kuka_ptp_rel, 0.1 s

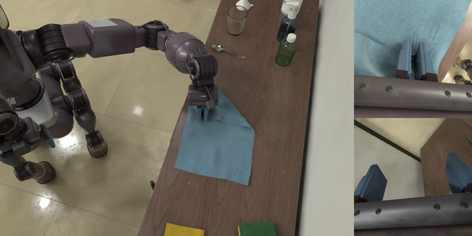R joints 135 35 -54 112 -83 112 -72, 587 75 955, 0 0 -100, 0 100 0, 94. L joints 25 72 47 101 -95 88 -26, 654 583 822, 40 -24 -89, -49 -87 1, 10. Torso joints 11. Camera 1108 295 1691, -48 20 -85, 47 88 -5

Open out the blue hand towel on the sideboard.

L: GRIP(6.6)
